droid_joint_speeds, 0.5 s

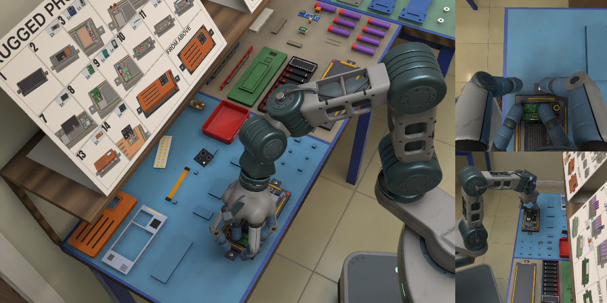R joints 42 -49 3 114 -30 45 102, 533 68 50, 18 38 -91, 38 -88 -30, 40, tips 0 -30 157, 30 0 157, 0 29 156, -30 0 158. Torso joints 429. Base. Camera 434 551 1061, 12 -58 -81, -99 -10 -8

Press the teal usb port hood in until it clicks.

[0.00, 0.02, 0.01, -0.04, -0.03, 0.03, 0.01, 0.72, 0.000, 0.000, 0.000, 0.000, 0.000, 0.000, 0.000, 0.004, 0.004, 0.000, 0.000, 0.000, 0.000, 0.000, 0.000, 0.000]
